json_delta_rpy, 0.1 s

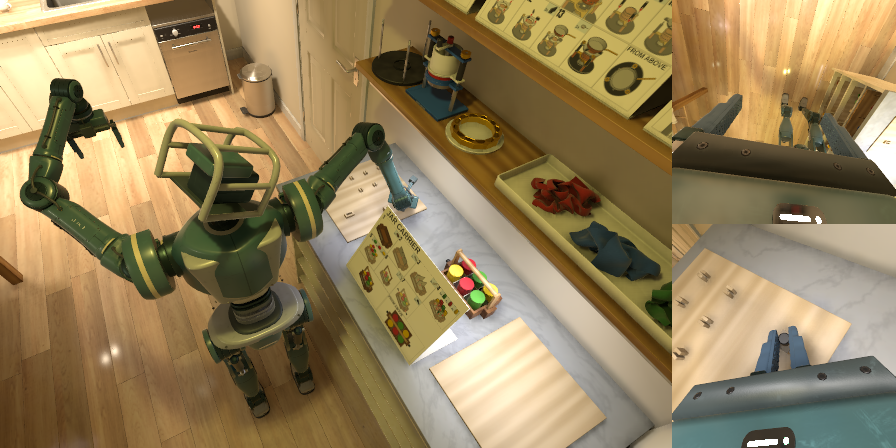R 194 -716 44, 51 -49 -71, -69 -72 0, 14. L 530 262 418, 0 0 -100, 0 -100 0, 110. Base. Camera -657 35 1274, 55 -28 -79, -44 -90 1

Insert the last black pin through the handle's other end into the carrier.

{"right": {"position": {"x": -0.2, "y": 0.0, "z": 2.8}, "grip": 0.00}}
